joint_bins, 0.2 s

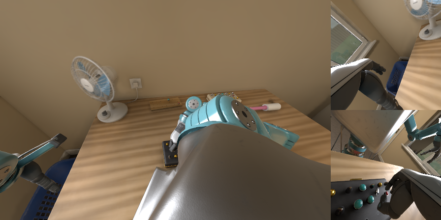R joints -48 28 52 135 95 -86 -77, 177 -355 73, 2 6 -100, 36 93 6, 7, tips 18 31 107, 18 63 108, 6 43 74. L joints 79 2 -66 107 34 -115 78, 471 -43 225, 0 0 -100, -100 0 0, 96, tips 15 12 123, 21 -106 124, 4 -106 125. Torso joints 251. Base. Head -68 42. Camera 123 -77 562, 28 -69 -67, -93 -38 0

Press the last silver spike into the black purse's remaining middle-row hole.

127 127 129 129 128 128 128 19 128 128 128 128 128 128 128 128 128 128 128 128 128 128 128 128 255 128 128 128 128 128 128 128 128 128 128 128 128 128 128 128
